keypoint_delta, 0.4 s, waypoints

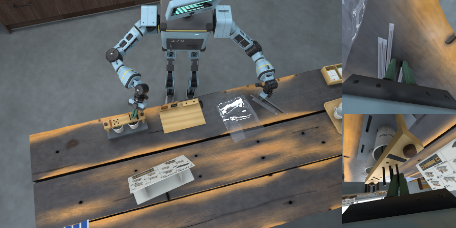R -253 1780 760, -31 71 -63, 90 1 -44, 5. L 713 1968 996, 0 100 0, 68 0 74, 19. Base. Camera 2741, 0 92 40, 100 0 0

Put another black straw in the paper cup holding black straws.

R500499500487501507514501494 L499500501489500485514500512
